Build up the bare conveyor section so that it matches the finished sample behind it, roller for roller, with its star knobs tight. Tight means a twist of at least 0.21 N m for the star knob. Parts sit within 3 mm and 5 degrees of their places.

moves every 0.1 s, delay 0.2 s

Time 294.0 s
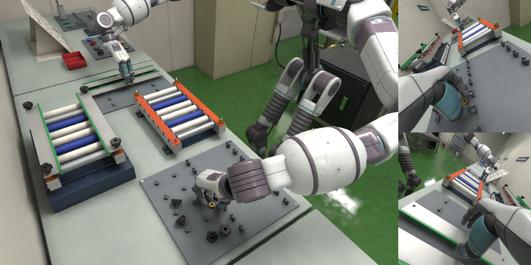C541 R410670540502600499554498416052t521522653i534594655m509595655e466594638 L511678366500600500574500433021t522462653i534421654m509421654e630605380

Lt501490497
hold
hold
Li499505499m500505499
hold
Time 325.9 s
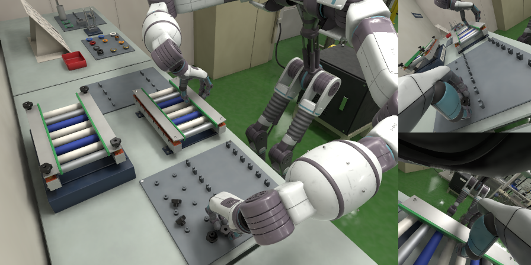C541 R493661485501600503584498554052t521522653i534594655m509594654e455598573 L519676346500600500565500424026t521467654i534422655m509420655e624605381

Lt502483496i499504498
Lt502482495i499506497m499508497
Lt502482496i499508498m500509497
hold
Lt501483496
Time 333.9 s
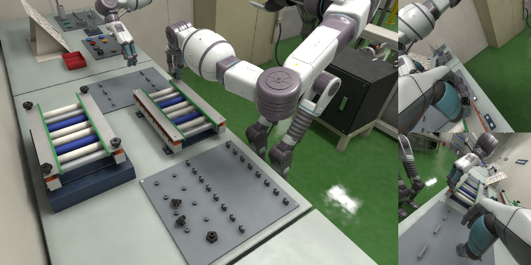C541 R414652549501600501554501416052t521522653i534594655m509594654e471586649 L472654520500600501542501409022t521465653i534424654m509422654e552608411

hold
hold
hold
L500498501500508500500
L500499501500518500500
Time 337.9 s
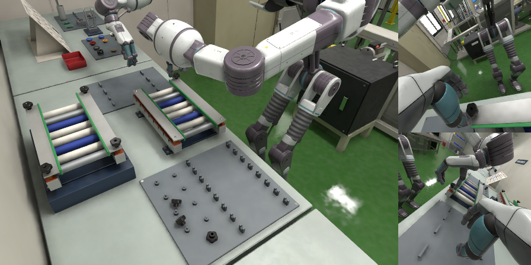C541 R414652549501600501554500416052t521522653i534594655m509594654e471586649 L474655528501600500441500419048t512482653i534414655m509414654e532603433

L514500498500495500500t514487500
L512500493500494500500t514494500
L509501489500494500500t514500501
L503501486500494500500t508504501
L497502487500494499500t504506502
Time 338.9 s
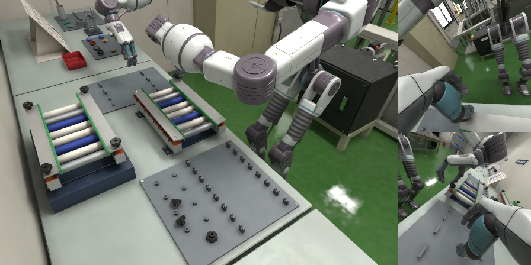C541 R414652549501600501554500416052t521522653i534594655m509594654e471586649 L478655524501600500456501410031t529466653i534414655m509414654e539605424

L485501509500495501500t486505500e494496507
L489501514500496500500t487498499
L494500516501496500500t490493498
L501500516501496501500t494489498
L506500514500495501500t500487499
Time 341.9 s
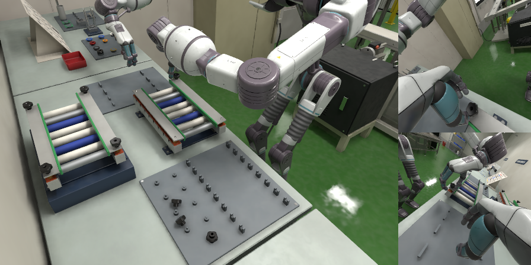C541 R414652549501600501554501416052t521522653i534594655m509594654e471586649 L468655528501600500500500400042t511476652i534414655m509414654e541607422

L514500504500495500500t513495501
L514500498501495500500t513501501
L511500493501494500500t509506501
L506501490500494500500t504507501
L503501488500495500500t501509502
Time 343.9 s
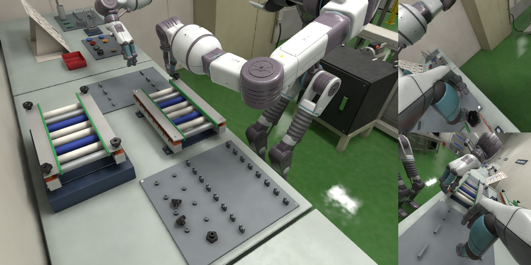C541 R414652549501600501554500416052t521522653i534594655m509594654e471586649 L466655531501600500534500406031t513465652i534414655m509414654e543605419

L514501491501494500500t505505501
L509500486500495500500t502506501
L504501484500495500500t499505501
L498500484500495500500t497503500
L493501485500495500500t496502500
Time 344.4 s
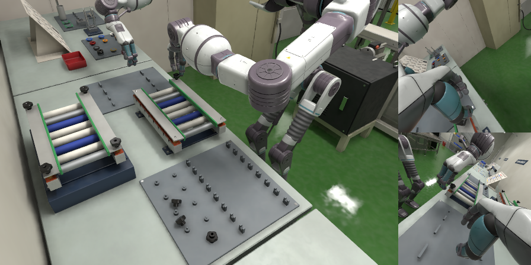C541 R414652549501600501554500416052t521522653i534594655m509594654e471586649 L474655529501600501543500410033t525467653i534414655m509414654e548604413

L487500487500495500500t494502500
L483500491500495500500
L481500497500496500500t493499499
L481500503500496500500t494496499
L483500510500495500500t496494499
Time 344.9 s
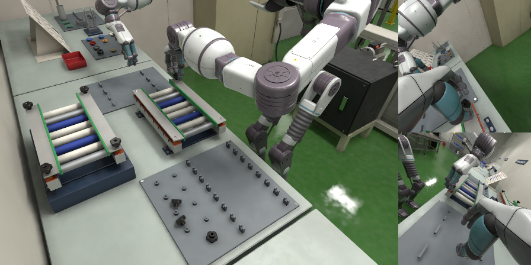C541 R415652549501600501554501416052t521522653i534594655m509594654e471586649 L470655522501600501552501414040t524474654i534414655m509414654e551604410

L487499515500495501500t499492499e488496511
L494499517500495501500t502492499
L500499518500495500500t505492499
L507500517500495500500t507491500
L512499515500495500500t511492500
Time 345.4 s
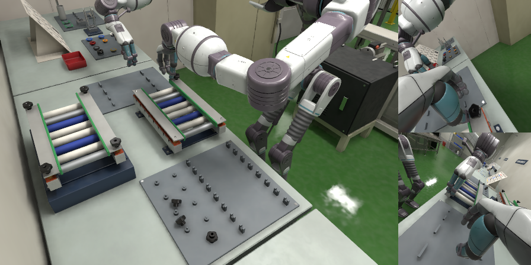C541 R414652549501600501554501416052t521522653i534594655m509594654e471586649 L463655525501600501559500419040t514474653i534414655m509414654e546603415

L517500511500495500500t514496501
L519501505500494500500t513502501
L516501496500494501500t507505501
L513500489500495501500t501506501
L510501485t496505501
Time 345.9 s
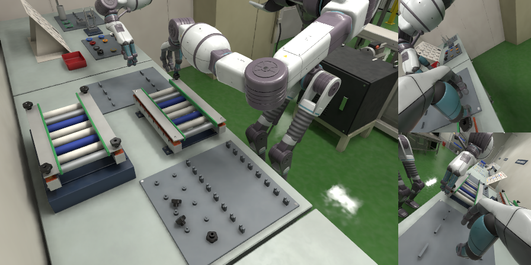C541 R414652549501600501554500416052t521522653i534594655m509594654e471586649 L468655531501600501565500424029t524463652i534414655m509414654e546604416

L507500484t495504500
L502500482500500499500t496502500
L497500481t496501500
L497500487
Lt499500500e502496497
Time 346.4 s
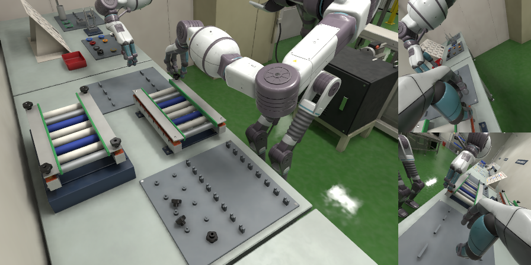C541 R414652549501600501554500416052t521522653i534594655m509594654e471586649 L473655524500600501569500427036t523470653i534414655m509414654e552605410

L500500500
hold
Lt501500500
hold
hold
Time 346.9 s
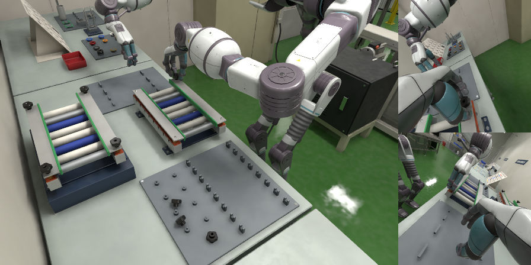C541 R414652549501600501554500416052t521522653i534594655m509594654e471586649 L472655520501600501569500427036t521470653i534414655m509414654e554604408

L499500500500495500500
L499499500500490500500
L500499501500487500500
L500499500500488500500
L500500500500492501500
hold
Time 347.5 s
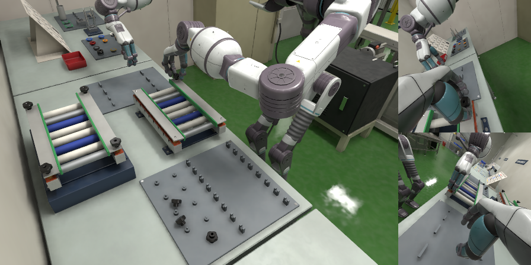C541 R414652549501600501554500416052t521522653i534594655m509594654e471586649 L472655520501600501577500436036t522470653i534414655m509414654e554605408

hold
Lt500498500i500502500m500502500
Lt500495500i500505500m500505500
hold
Lt500495500i500505500m500505500
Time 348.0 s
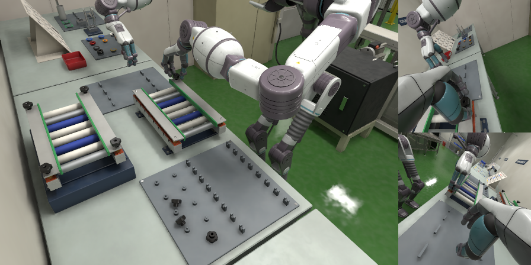C541 R414652549501600501554500416052t521522653i534594655m509594654e471586649 L472655520500600501581500441034t522469653i534415655m509415654e554606408

Lt500501500i500505500m500505500
Lt500495499i500502499m500502499
Lt501483495i499507498m499507497
Lt503470490i498512496m499512494
L500500500500502500500t503470489i498512496m499513494
L500500500500515499500t503470490i498512496m499514495
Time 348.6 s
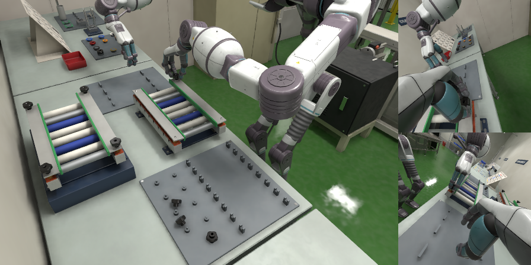C541 R414652549501600501554500416052t521522653i534594655m509594654e471586649 L472655520500600501581500441023t522465653i533422654m509420654e554606408

L499500500500529499500t503468488i498514495m499515494
L500500501500537500500
L500500501501539500500t499475491i499512496m500510495
L500500501501539499500t499472490i498513496m500512495
L501499502501536499500t499469488i498515495m500513494
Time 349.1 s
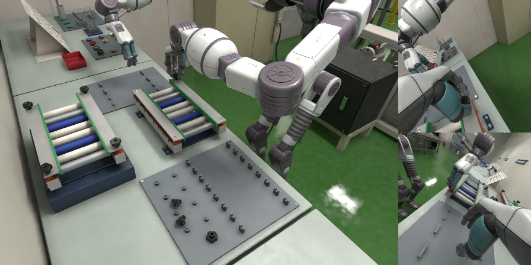C541 R414652549501600501554501416052t521522653i534594655m509594654e471586649 L472655520500600500551500414021t525463653i533421654m508421654e553603408

L501499502500524499500t498468488i498516495
hold
hold
L502499502500501500500t496469488i498515495m500512495
hold
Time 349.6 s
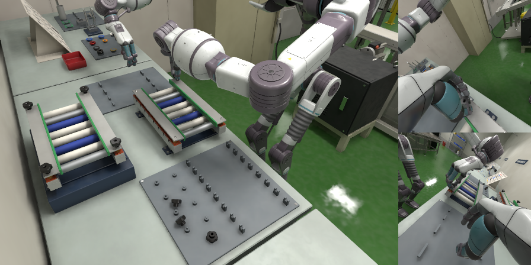C541 R414652549501600501554501416052t521522653i534594655m509594654e471586649 L471655520501600501513501401021t526463653i534421654m508422653e548604413

Lt495470489i498514495
L501499502500503500500
L501499502500515500500t494471489m501511495e491499509
L501499502500529500500
L501499502500537500500
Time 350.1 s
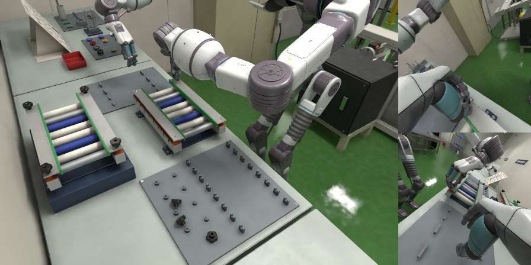C541 R414652549501600501554501416052t521522653i534594655m509594654e471586649 L471655520500600501510501400021t526463653i534422654m508422653e548605414

L501499502500537499500
L502499502499525499500t493472490i498513496e483496520
hold
L502499501499503500500t491471489m500510496
hold
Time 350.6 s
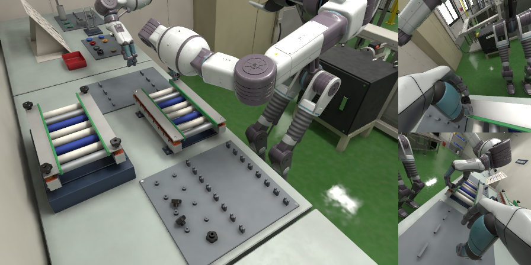C541 R414652549501600501554500416052t521522653i534594655m509594654e471586649 L471655520500600502461502408021t527463653i534421654m508422653e539605424

Lt495479493i498510497m500508497
Lt497493498i499504499m500503499
Lt500501500i501500500m501500500
L502499501i501499500m500499500
Lt499500500i500499500m500499500
Lt499499500i500498500m500499500
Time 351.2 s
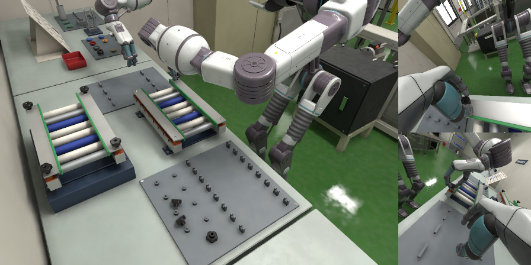C541 R414652549501600501554500416052t521522653i534594655m509594654e471586649 L471655520500600501460501408024t528465653i534421654m508422654e538604424

Lt499501500i500497500m500497500
Lt497504500i500495500m500494500
Lt495504499
Lt495503499i500497500m501496500
Lt497501500
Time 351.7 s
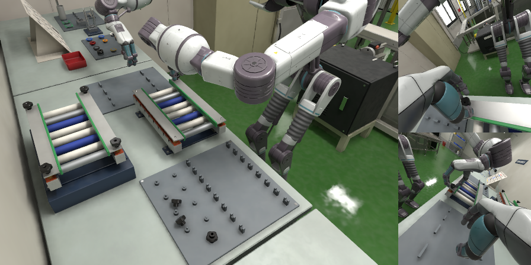C541 R414652549501600501554500416052t521522653i534594655m509594654e471586649 L472655520501600501459501409033t526469653i534416654m508416654e538604425

Lt499500501m501499501
hold
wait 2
L500489500
L500478500
L500475500
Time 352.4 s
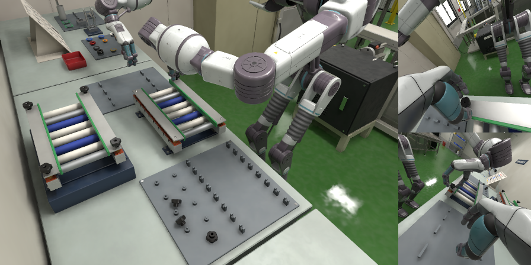C541 R414652549501600501554500416052t521522653i534594655m509594654e471586649 L472655520501600501459501409037t522471654i534414654m509413655e538604425

L501482500
L500490500
hold
hold
Lt499500500
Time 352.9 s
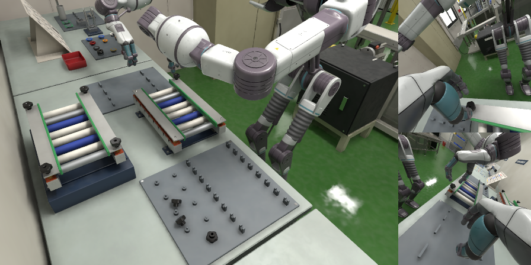C541 R414652549501600501554500416052t521522653i534594655m509594654e471586649 L472646520500600501459501409037t522471654i534414654m509413655e537600424

Lt499504501i499493502m499505497
Lt499517502i496479503m498521483
Lt500531501i494467501m498528463
Lt500535498i491470498m500522453
Lt501526496i493478496m501510460
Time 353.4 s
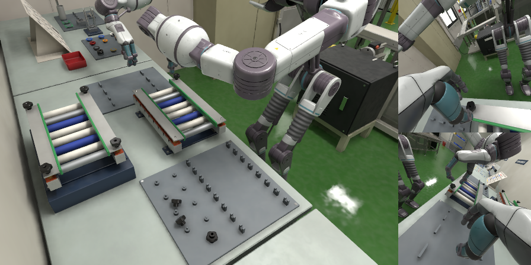C541 R414652549501600501554500416052t521522653i534594655m509594654e471586649 L472646520501600501459501409047t521481655i532399657m508429643e537600424

Li494489497m501503481
Lm501503492
Lm500501495
Lm500500496
L500500498500499500500t500495501i500508502
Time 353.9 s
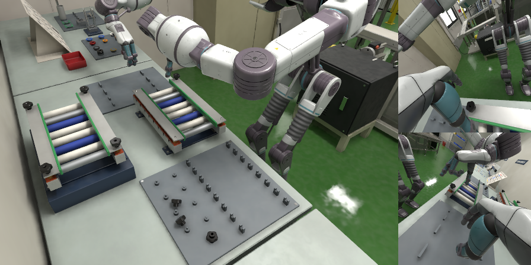C541 R414652549501600501554500416052t521522653i534594655m509594654e471586649 L472646520501600501459501409084t522513652i522371653m509446596e537600424

L501500489500495500500t500491501i500512502e508497489
L502501478500489500500t499489501i499513501e517497478
L503501467500485500500t499489500i499511500e526499469
L503501461501482500500t500490500i500510500e531501466
L503500459501480500500t500490500i500510500
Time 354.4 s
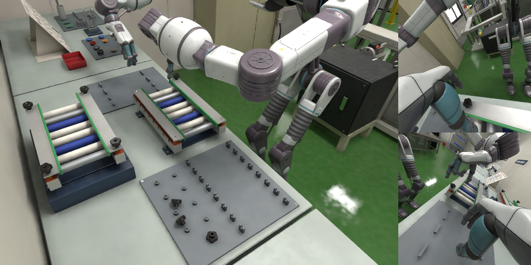C541 R414652549501600501554500416052t521522653i534594655m509594654e471586649 L472646515501600501469501405067t521503653i521385654m508446593e540599420

L503500459500480500500t500489500i500511500
L503501460500481500500t500489500i500511500
L502501460500481500500t500489500i500511500e535497472
L503501460500480500500t500490500i501510500e536495473
L503501459500480501500t500490500i500505500e536495475
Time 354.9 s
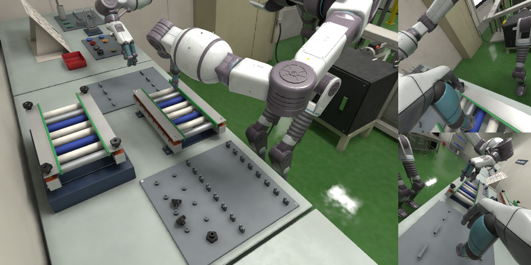C541 R414652549501600501554500416052t521522653i534594655m509594654e471586649 L474646494501600501503501400042t521486653i521401655m508446593e558600404

L504502459500480500500t500491500i500505500e536497477
L503501459500481500500t500499500i500504500e535496479
L502500460500481500500t501489498i502516497m500500497e534495481
L503501460500480500500t500499500i500501500m500499500e534495483
L503502459500480500500t500498500i500501500m500500501e534495484
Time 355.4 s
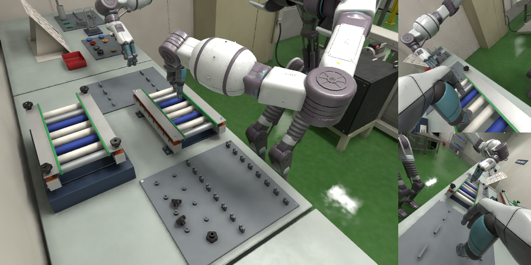C541 R414652549501600501554500416052t521522653i534594655m509594654e471586649 L476647472500600501538501407026t521475653i522411655m508446593e576598391

L503501459500480500500t499502501i499494502
L503501460500481500500t500501500
L503501460499481501500i500498500
L503501459499480501500
L503501459500480500500e528492491
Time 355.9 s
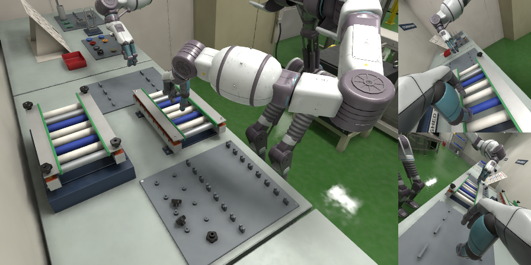C541 R414652549501600501554500416052t521522653i534594655m509594654e471586649 L478647452500600502568501426023t521472653i522412655m508446593e593595384

L503501459500480500500
L502501460499480500500
L503501460499480500500
L503500460499481500500
L503501460500481501500
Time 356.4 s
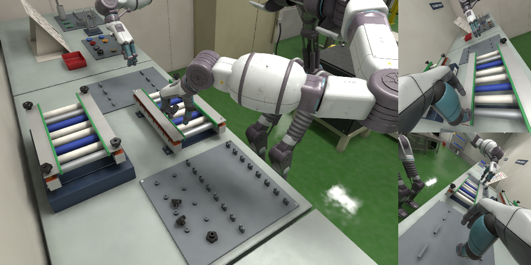C541 R414652549501600501554500416052t521522653i534594655m509594654e471586649 L480648430500600501589500455023t521472653i523412654m508446593e607592380

L503501459500480501500e518494497
L503501459499480500500
L502500459499480500500
L503502460499480500500
L503501460499481500500
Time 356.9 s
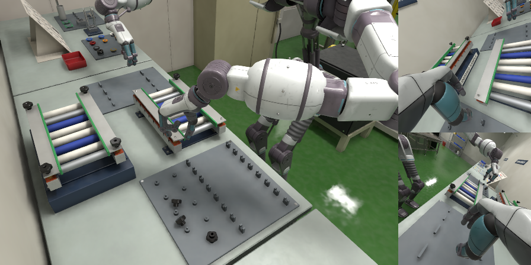C541 R414652549501600501554500416052t521522653i534594655m509594654e471586649 L482648409500600501599500489023t521472653i523412654m508446593e617590378

L502500460499481500500
L503501459500480500500e507497499
L503501459500480500500e506496499
L503501460499480500500e504497499
L502501460499480500500
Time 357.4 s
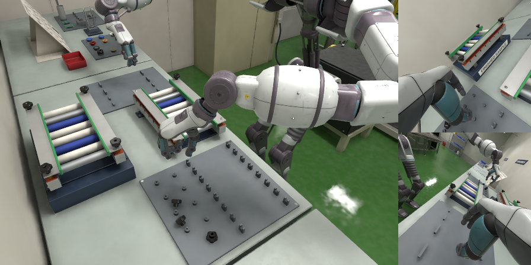C541 R414652549501600501554500416052t521522653i534594655m509594654e471586649 L485649388500600502597500524023t521472653i523412654m508446593e622590378

L502501460499481500500
L502500460499481500500
L503501460499480500500
L503507461499480500500e494501501
L502513462499482500500e492502501
